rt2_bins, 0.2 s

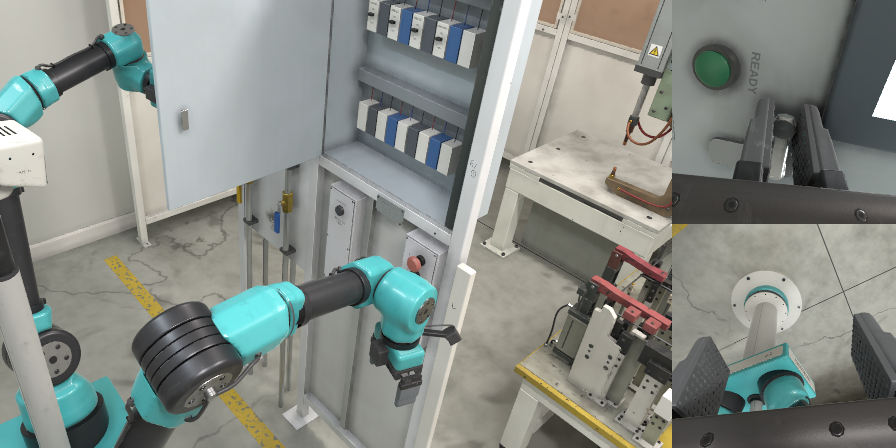R 480 -400 1190, 0 0 -100, -29 -96 0, 94. L 466 311 1466, 30 -94 -15, 0 -16 99, 18. Camera -116 -870 2022, 56 62 -56, 77 -63 7

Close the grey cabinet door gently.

0 128 128 128 128 128 128 0 128 114 128 129 128 135 255
